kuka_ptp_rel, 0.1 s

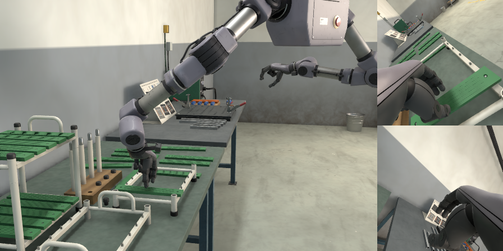R joints -36 26 136 9 -22 9, 395 -282 350, 62 11 -78, 74 24 63, 43, tips 15 18 124, 23 76 125, 5 76 125, -11 40 66, -27 38 59. L joints -25 60 59 121 -60 -113, 185 609 92, 0 0 -100, -59 81 0, 28, tips 15 -25 125, 22 -68 125, 5 -68 125, -11 -40 66, -27 -37 60. Torso joints 679. Base. Camera -844 1331 556, 73 -64 -21, -66 -75 0

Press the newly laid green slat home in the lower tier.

R: GRIP(43.2)
L: PTP_REL {A1 0.15, A2 -0.12, A3 -0.07, A4 -0.49, A5 -0.03, A6 0.24}
L: GRIP(19.6)
L: SET_thumb({thumb_x 0.0, thumb_y -1.5, thumb_z 0.0})
L: SET_index({index_x -0.1, index_y 1.4, index_z 0.0})
L: SET_middle({middle_x 0.0, middle_y 1.4, middle_z 0.0})
